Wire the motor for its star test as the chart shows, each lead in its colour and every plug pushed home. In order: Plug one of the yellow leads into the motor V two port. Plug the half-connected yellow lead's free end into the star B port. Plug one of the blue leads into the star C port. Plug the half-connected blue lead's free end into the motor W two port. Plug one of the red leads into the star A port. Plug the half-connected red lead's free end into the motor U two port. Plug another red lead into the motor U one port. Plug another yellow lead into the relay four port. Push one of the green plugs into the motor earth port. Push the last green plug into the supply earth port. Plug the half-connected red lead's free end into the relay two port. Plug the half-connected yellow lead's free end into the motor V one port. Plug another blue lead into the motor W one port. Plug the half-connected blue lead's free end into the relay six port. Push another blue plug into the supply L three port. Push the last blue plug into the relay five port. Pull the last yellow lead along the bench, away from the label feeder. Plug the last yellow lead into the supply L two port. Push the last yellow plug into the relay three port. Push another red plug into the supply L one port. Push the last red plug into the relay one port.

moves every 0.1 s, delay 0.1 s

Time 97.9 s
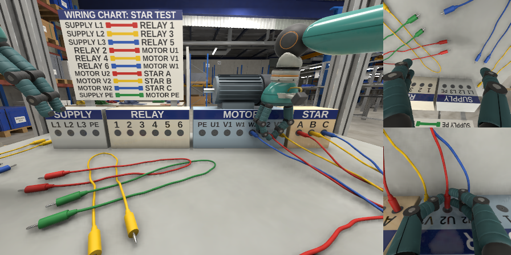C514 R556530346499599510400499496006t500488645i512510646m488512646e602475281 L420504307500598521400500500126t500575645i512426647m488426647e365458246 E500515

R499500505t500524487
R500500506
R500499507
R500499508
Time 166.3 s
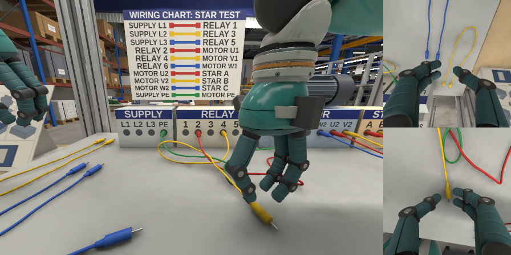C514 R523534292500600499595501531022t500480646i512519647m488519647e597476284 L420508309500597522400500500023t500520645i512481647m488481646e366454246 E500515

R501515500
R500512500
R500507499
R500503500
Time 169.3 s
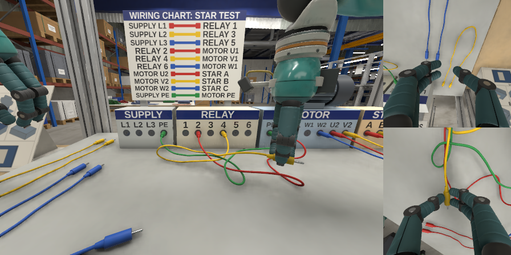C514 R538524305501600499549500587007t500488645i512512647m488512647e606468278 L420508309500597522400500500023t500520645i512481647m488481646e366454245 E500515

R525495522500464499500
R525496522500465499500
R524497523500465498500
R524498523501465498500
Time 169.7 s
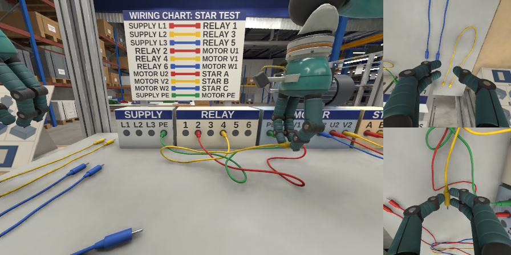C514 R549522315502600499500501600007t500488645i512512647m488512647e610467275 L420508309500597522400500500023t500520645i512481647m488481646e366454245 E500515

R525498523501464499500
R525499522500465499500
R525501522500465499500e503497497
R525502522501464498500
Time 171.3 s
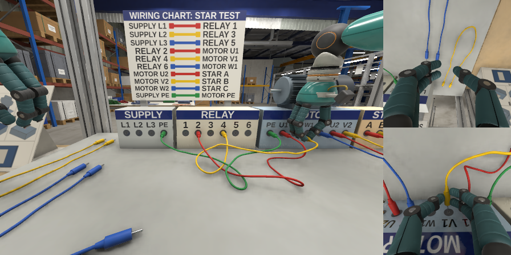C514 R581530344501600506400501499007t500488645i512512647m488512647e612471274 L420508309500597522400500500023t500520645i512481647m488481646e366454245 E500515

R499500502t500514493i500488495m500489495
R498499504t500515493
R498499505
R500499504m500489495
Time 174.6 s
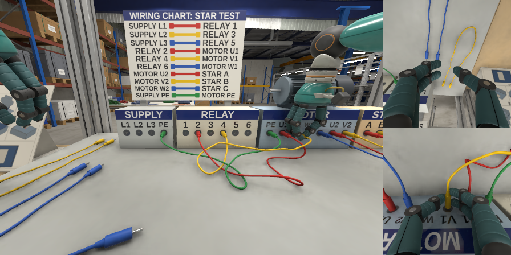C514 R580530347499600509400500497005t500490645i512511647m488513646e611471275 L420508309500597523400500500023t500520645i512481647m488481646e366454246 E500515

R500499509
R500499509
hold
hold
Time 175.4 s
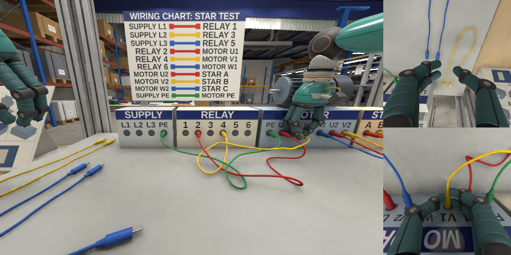C514 R580530349500600509400500497005t500489645i512511647m488512646e610471276 L420508309500597523400500500023t500520645i512481647m488481646e366454246 E500515

R499500499t500525486m500480491
Rt500518490i500486493m500485493
R499500500t500503497i500498498m500497498
Rt500493500i500506500m500504500
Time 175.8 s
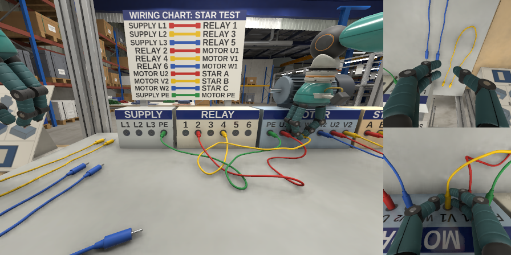C514 R580530348500599510400500497005t500489645i512511646m488512646e611471274 L420508309500597522400500500023t500520645i512481647m488481646e366454245 E500515

Rt500492500i500508500m500506500
Rt500492501i500508501m500506501
Rt500496501i500504501m500503501
Rt500499500i500501500m500501500
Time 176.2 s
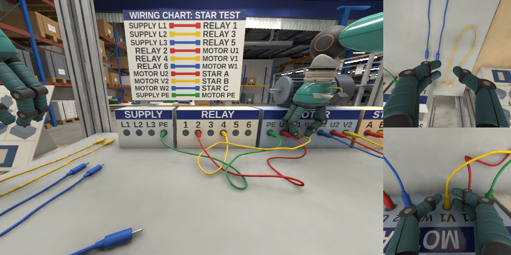C514 R580530348499599510400500497020t500481645i512518647m488518646e611471274 L420508309500597522400500500023t500520645i512481647m488481646e366454245 E500515

R500498499t500501500
R500489499
R497480496500501500500t500499500i500501500m500501500
R483481486499506500500t500499500
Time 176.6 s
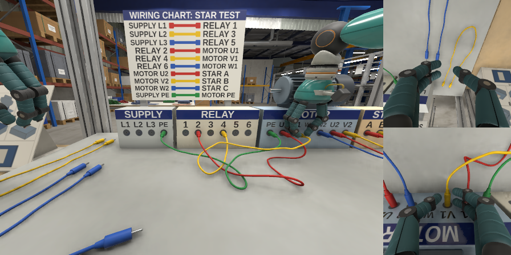C514 R580527348499599510400500497020t500481645i512518646m488518646e611470274 L420508309500597522400500500023t500520645i512481647m488481646e366454245 E500515

R468487476499510500500
R459493472499513500500
R457497471499514501500e496496503
R456500470498514501500
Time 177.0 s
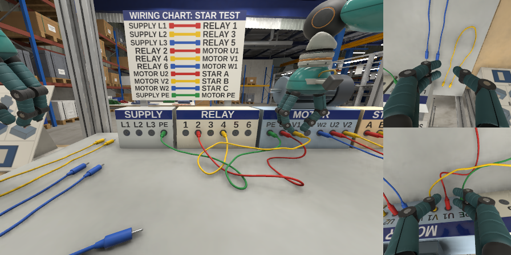C514 R567522338501600509401500512022t500480645i512519647m488519646e612468274 L420508309500597522400500500023t500520645i512481647m488481646e366454246 E500515

R456500469498514501500
R456502469498514501500
R456501470499514501500
R457502471499514501500
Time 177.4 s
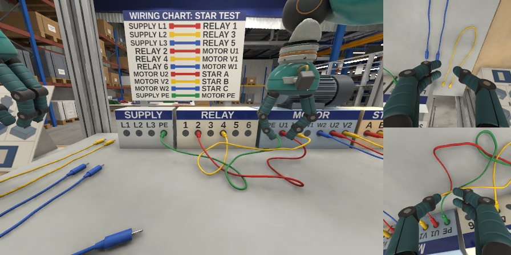C514 R548522324503600507405500532022t500480645i512519647m488519646e608468277 L420508309500597522400500500023t500520645i512481647m488481646e366454245 E500515

R457503470498514502500e481502514
R458503470498513502500
R458503470499513501500
R457503470499514501500
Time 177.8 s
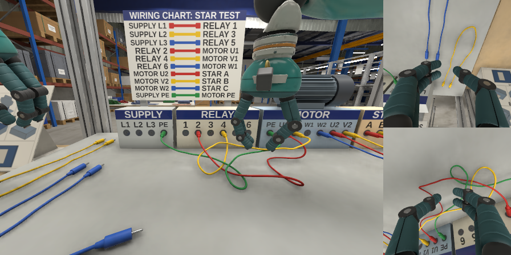C514 R530523311502600505414499551022t500480645i512519647m488519646e599469283 L420508309500597522400500500023t500520645i512481647m488481646e366454246 E500515

R457504470499514501500
R457504470499514501500
R457504470499514502500
R457504471499514502500
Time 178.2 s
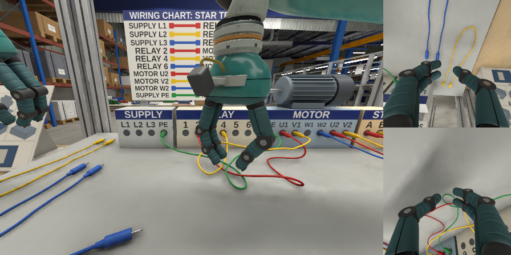C514 R511524299502600504426499567022t500480645i512519647m488519646e585472290 L420508309500597522400500500023t500520645i512481647m488481646e366454246 E500515

R458505471499514501500e459503510
R458506470499514501500e458502508
R458506470499513502500
R458508470499513502500
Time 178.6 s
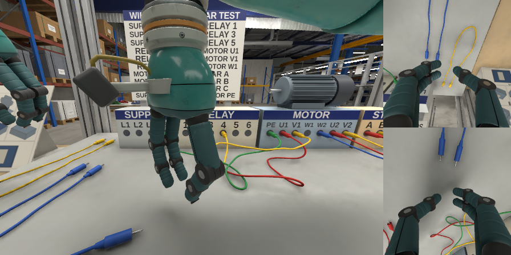C514 R493527286501600502441499581022t500480645i512519647m488519646e568473294 L420508309500597522400500500023t500520645i512481647m488481646e366454245 E500515

R460508472500513501500
R468508478500511501500
R479508485500507501500
R490505493500503501500
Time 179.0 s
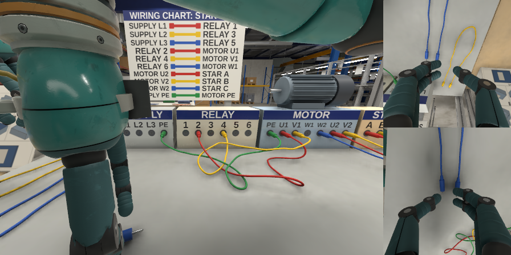C514 R478530275501600501456499590022t500480645i512519647m488519646e550476295 L420508309500597522400500500023t500520645i512481647m488481646e366454246 E500515

R497502498
hold
hold
R501503499
R502507497
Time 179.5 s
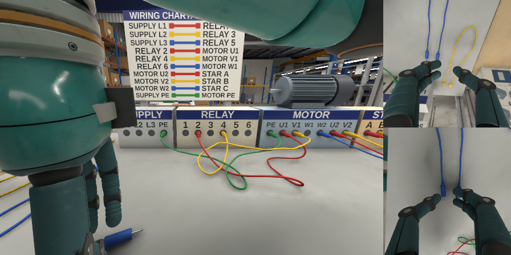C514 R476531274500600501457499590022t500480645i512519647m488519646e547477294 L420508309500597522400500500023t500520645i512481647m488481646e366454245 E500515

R502510496499500500500
R502511497
R502511497
R502511497
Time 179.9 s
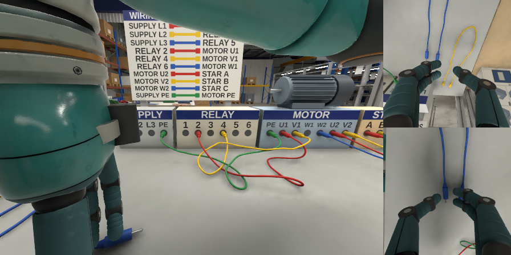C514 R477534273500600500457500590022t500480645i512519647m488519646e548480294 L420508309500597522400500500023t500520645i512481647m488481646e366454245 E500515

R501512498
R501511499
R500509500
R500505500
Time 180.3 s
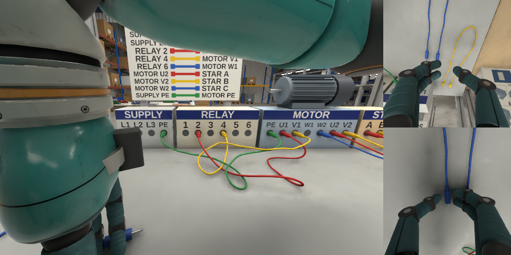C514 R477539272500600500457500590022t500480645i512519647m488519646e548483294 L420508309500597522400500500023t500520645i512481647m488481646e366454245 E500515

R500502500
R500502500
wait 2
Rt500504500i500495500m500495500
hold
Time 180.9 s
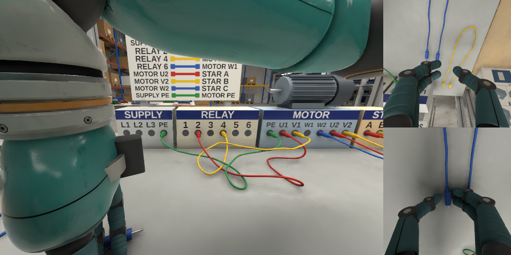C514 R477540272500600500457500590021t500480645i512519647m488519646e548483293 L420508309500597522400500500023t500520645i512481647m488481646e366454246 E500515

hold
Rt500504500i500495500m500495500
Rt500504500i500495500m500495500
Ri500495500m500495500
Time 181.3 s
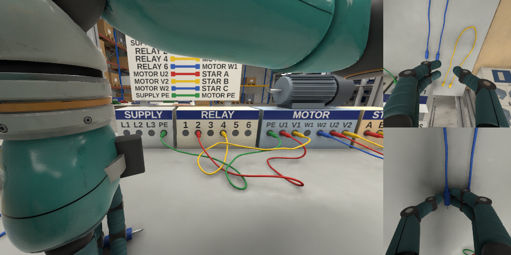C514 R477540272500600500457500590012t500484645i512514647m488513647e548483293 L420508309500597522400500500023t500520645i512481647m488481646e366454246 E500515

Rt500499500i500495500m500498500
Rt500502499i500498499m500498499
Rt500507498i500496498m500495498
Rt500511496i500494497m500493497
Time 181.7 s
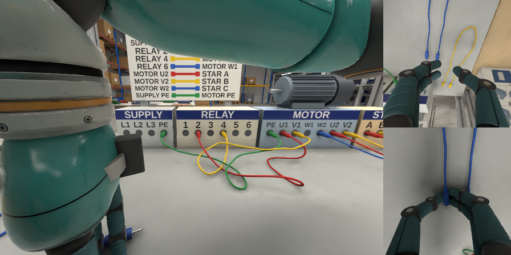C514 R477540272500600500457500590010t500484645i512511647m488511647e548483293 L420508309500597522400500500023t500520645i512481647m488481646e366454245 E500515

Rt500511496
R500498500i500493497m500492497
R500492500t500510496
R504484503500499500500i500492497
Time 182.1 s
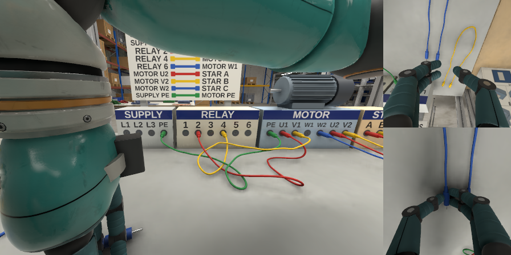C514 R477540272500600500457500590007t500486645i512511646m488510646e548483293 L420508309500597522400500500023t500520645i512481647m488481646e366454245 E500515

R512477508500497500500
R524475515500493500500
R535478522500490500500
R542483527500488499500
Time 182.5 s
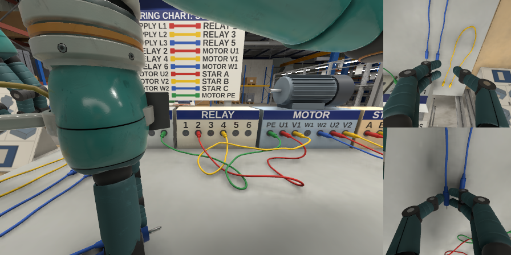C514 R484530276500600501451499587007t500486645i512511646m488510646e554478295 L420508309500597523400501500023t500520645i512481647m488481646e366454245 E500515

R544487528499488499500
R544490528500487499500
R544491529500487499500
R545493528500487499500
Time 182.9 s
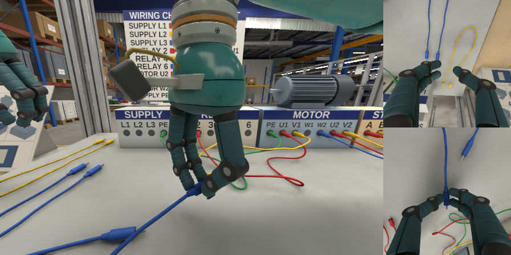C514 R503525288500600501435499576007t500486645i512511646m488510646e574474293 L420508309500597522400501500023t500520645i512481647m488481646e366454245 E500515

R546495529500487499500
R546496529501487499500
R545496529501487499500
R544497529501487499500
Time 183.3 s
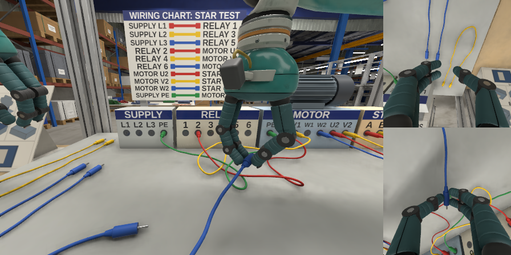C514 R523523301501600502422500563007t500486645i512511646m488510646e593471286 L420508309500597522400501500023t500520645i512481647m488481646e366454245 E500515

R545498529500487499500e530492481
R546498530501487499500
R546499529501487499500
R546500529501486499500
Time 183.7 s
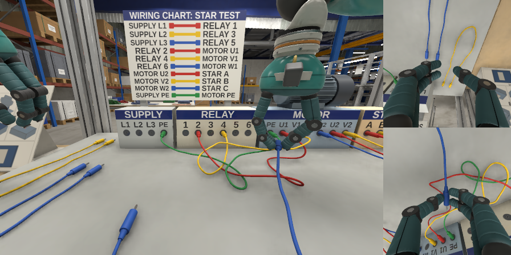C514 R542522313501600502412500547007t500486645i512511646m488510646e606469278 L420508309500597522400501500023t500520645i512481647m488481646e366454245 E500515

R546501529501486499500
R546502529501487499500
R547502529501487499500
R546504529501487499500
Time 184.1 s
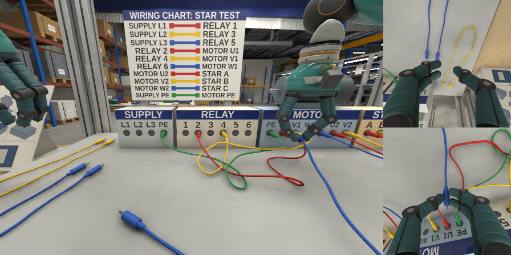C514 R562523326501600503404500529007t500486645i512511646m488510646e613468272 L420508309500597522400500500023t500520645i512481647m488481646e366454245 E500515

R546505529501487499500
R545507529501487499500
R545510529501487499500
R537513523501489499500e498503502
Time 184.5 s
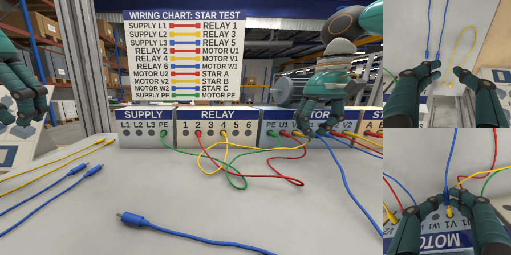C514 R582525338500600504400500510007t500486645i512511646m488510646e616469270 L420508309500597522400500500023t500520645i512481647m488481646e366454245 E500515

R524514515501492500500
R512510508501495500500
R504506503
hold
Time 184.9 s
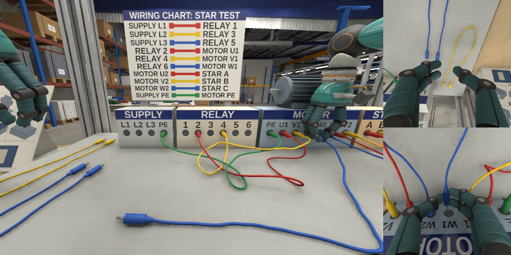C514 R591530344499600505400499499007t500486645i512511646m488510646e615471271 L420508309500597522400500500023t500520645i512481647m488481646e366454245 E500515

hold
hold
R500499500t500513495i500490496m500490496
R498497501500499500500t500514494m500489495
R497495502500498500500i500489496
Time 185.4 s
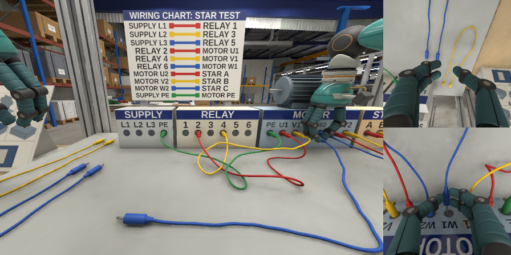C514 R591531344500600505400500499007t500487645i512511646m488510646e615471271 L420508309500597522400500500023t500520645i512481647m488481646e366454245 E500515

R497497502
R499499502
R500500503
R500500504
